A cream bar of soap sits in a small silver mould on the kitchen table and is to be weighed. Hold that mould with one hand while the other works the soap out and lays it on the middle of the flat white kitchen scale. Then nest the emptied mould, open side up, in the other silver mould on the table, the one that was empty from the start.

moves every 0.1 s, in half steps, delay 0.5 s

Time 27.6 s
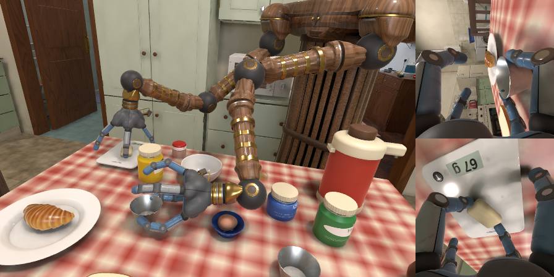C524 R423614468487599494524498403070t500455679i616500676m500545679r384500676e504578540 L465603381401511506513570570111t500570679i561500678m500439678r433498679e540530458

Rt500498500m500502500
Rt500497500i502500499m500503500r498500499
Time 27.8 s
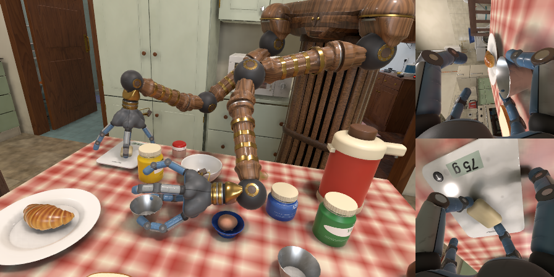C524 R423614468487599494524498403070t500455679i616500676m500545679r384500676e504578540 L465603381401511506513570570111t500570679i561500678m500439678r433498679e540530458

Rt500492500i513500494m500508500r487500494
Ri517500491r483500491
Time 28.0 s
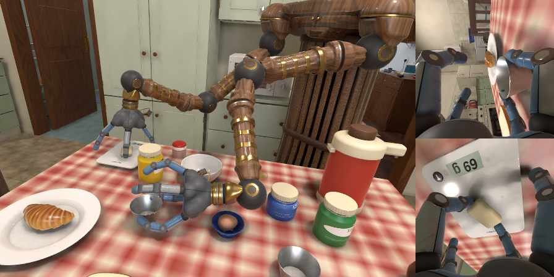C524 R423615468487599494524498403072t500454679i616500676m500546679r384500676e504578540 L465603381401511506513570570111t500570679i561500678m500439678r433498679e540530458

Ri519500488r481500488
Ri516500489r484500489
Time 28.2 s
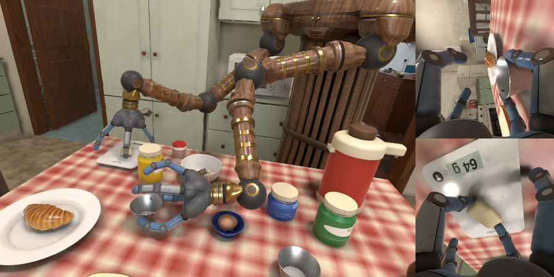C524 R423615468487599494524498403075t500453679i616500676m500547679r384500676e504578540 L465603381401511506513570570111t500570679i561500678m500439678r433498679e540530458

Ri512500491r488500491
hold
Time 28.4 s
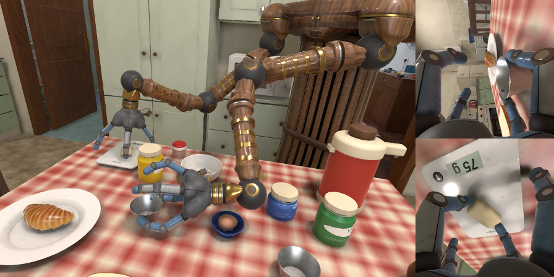C524 R423614468487599494524498403079t500451679i618500676m500549679r382500676e504578540 L465603381401511506513570570111t500570679i561500678m500439678r433498679e540530458

Ri502500498r498500498
Ri503500497r497500497
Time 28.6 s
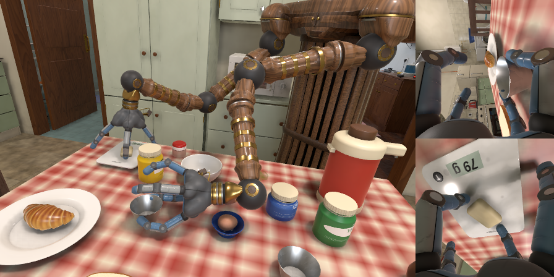C524 R423614468487599494524498403089t500445679i630500669m500554679r370500669e504578540 L465603381401511506513570570111t500570679i561500678m500439678r433498679e540530458

hold
Ri504500496r496500496
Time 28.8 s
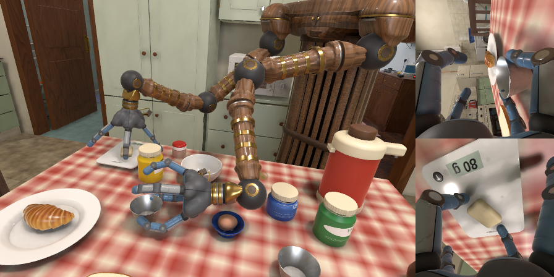C524 R423614468487599494524498403091t500445679i641500662m500555679r359500662e504578540 L465603381401511506513570570111t500570679i561500678m500439678r433498679e540530458

hold
R503494500i504500496r496500496 L503488500
R503490500r497500497 L503470500
R501486502i505500496 L506452498500498500500e493470508
R503486500 L513446498500494500500e491460512
R503486500i502500498r497500497 L522446493500488500500e491458522
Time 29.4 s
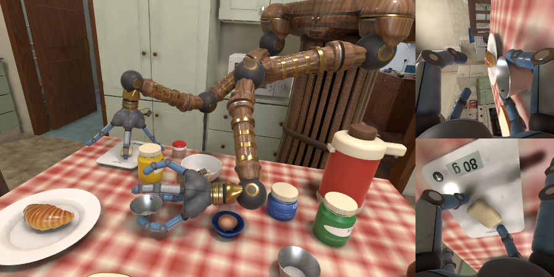C524 R423614468487599494524498403091t500445679i643500660m500555679r357500660e504578540 L465603381401511506513570570111t500570679i561500678m500439678r433498679e540530458

R503486500 L536454488500480500500e492460526
R504484502498500501500 L548462484500474500500e493460528
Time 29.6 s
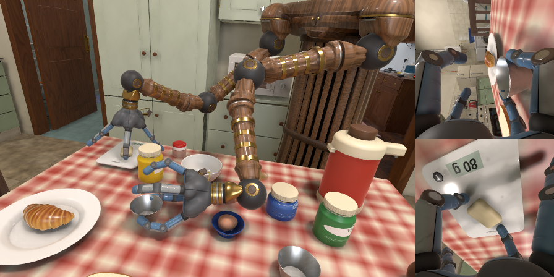C524 R423614468487599494524498403091t500445679i643500660m500555679r357500660e504578540 L465602381401511506513570570111t500570679i561500678m500439678r433498679e540529459

R504482502r497500497 L557468482500470500500e495460529
R504482502 L561472478500466500500
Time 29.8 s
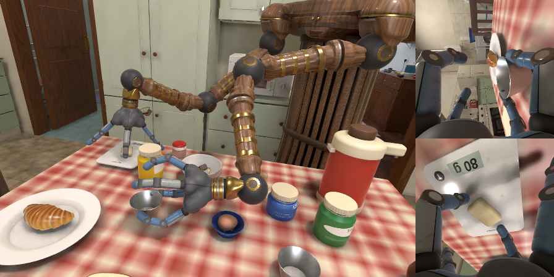C524 R423613468487599494524498403091t500445679i644500660m500555679r358500661e504578540 L466597380401512506512570570111t500570679i561500678m500439678r433498679e539526460

R506480501498500501500r497500497 L561478478501464502500e499486548
R506478501r497500497 L563482477501464502500e500494553
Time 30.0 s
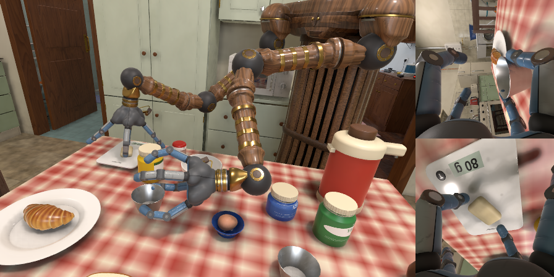C524 R423612468487599494524498403091t500445679i646500657m500555679r358500661e504577539 L468591380401512501509570571111t500570679i561500678m500439678r433498679e538521463

R505478504500500503500r497500497 L563484477500464500500
R507476502498500504500r497500497 L563488477500462500500e503490543
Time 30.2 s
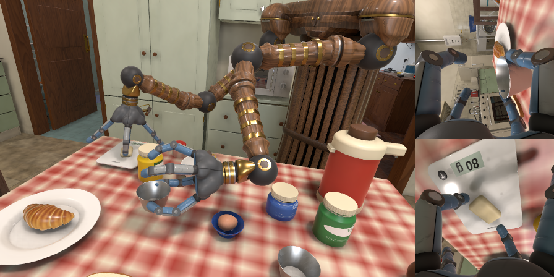C524 R423610468487599494524497403091t500445679i646500658m500555679r359500662e504577540 L473587378401512492503570571111t500570679i561500678m500439678r433498679e537516467

R508474504498500504500 L561488478500462500500e506502554
R511474504497500502500r495500496 L563490477500462500500e505498546
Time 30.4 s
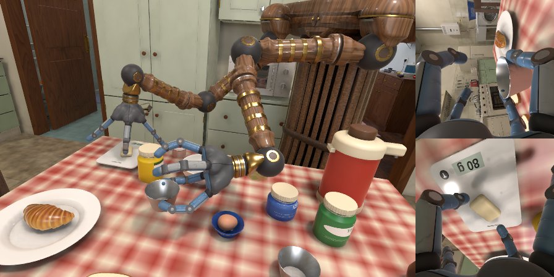C524 R423609468487599494524497403091t500445679i646500658m500555679r360500663e503577540 L479584375403512480494570571111t500570679i561500678m500439678r433498679e537511470

R510474503495500504500r494500495e496500498 L562490476500464500500e504486532
R510474503496498505500e501500504 L562492476500464500500e505492536
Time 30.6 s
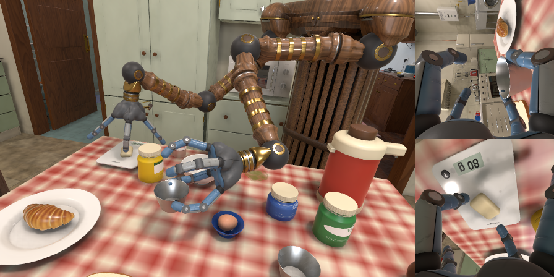C524 R424606468486599493524496403091t500445679i646500658m500555679r361500664e503577540 L486582372406512467485570570111t500570679i561500678m500439678r433498679e537510476

R511472504496498505500r495500496 L562488476500462500500e509506548
R512474506496500505500r495500496 L563490477500462500500
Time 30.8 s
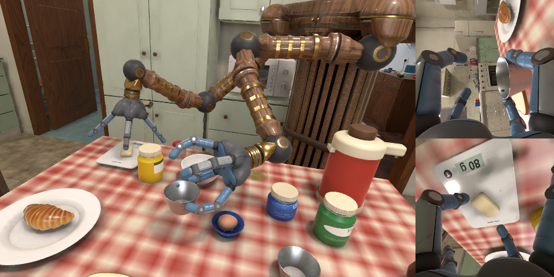C524 R424605469485599493524496403091t500445679i646500658m500555679r362500665e503578540 L491581369410513458478570568111t500570679i561500678m500439678r433498679e537508481

R509472506496500505500r495500496 L562490476500462500500
R509472506496500505500r496500496 L561492474501462502500
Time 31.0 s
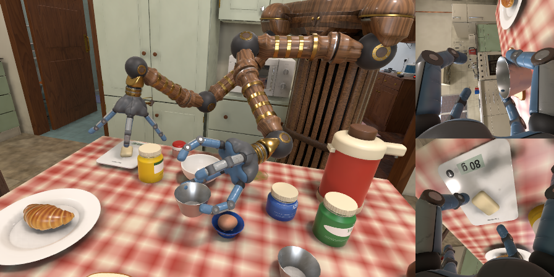C524 R424602469484598492524496403091t500445679i646500658m500555679r363500665e504578541 L498580367417513446469570565111t500570679i561500678m500439678r433498679e538508487

R511474504496500505500 L559490475501462502500e504484515
R512474506496500505500r497500497 L561490474500462500500e502486513
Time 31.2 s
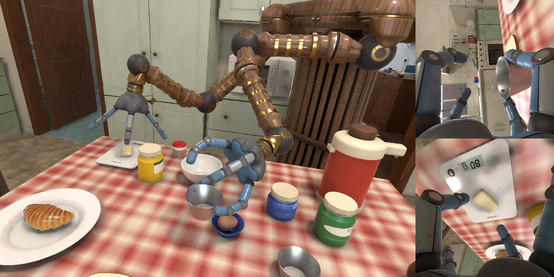C524 R425598469482598489525494403091t500445679i646500658m500555679r360500663e504579542 L506579363426513434459570559111t500570679i561500678m500439678r433498679e538506490

R512472506496500505500r497500497 L561490474500462500500e502492513
R509472506496500505500 L561490474500462500500e502502513
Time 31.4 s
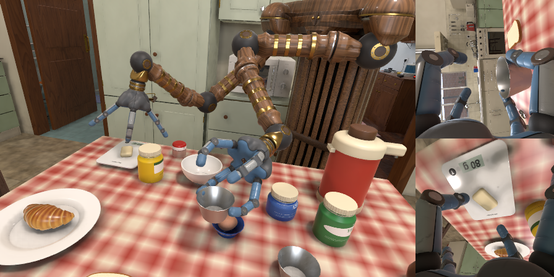C524 R426596470480597488525493403091t500445679i646500658m500555679r358500661e505579542 L513578360436513424452570553111t500570679i561500678m500439678r433498679e539507495

R511476504498500504500 L561494474502462499500e502516513
R510478503497500502500r497500497 L561498474502462499500e501524512
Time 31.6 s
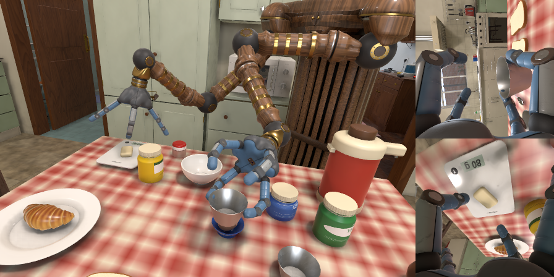C524 R427593470478597486525492404091t500445679i646500658m500555679r356500660e505580543 L520577357447513416445570546111t500570679i561500678m500439678r433498679e540505497

R508482504497500502500e495502496 L561502474500462500500e502536509
R507480502498500504500r497500497e498500501 L558502474500464500500e501540502
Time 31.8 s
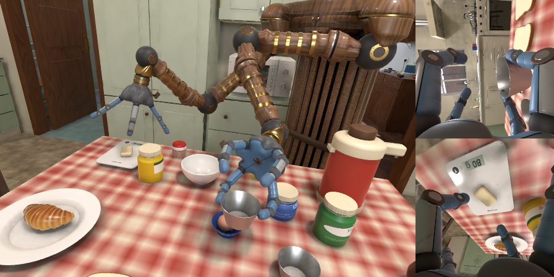C524 R428590471476596485526492404091t500445679i646500658m500555679r358500661e505581544 L527576354459514410439570538111t500570679i561500678m500439678r433498679e540503499

R507480502498500504500r497500497e498496501 L556506475500466500500e498526487
R510482503498500504500r497500497e501502504 L553508477502468499500e489498463
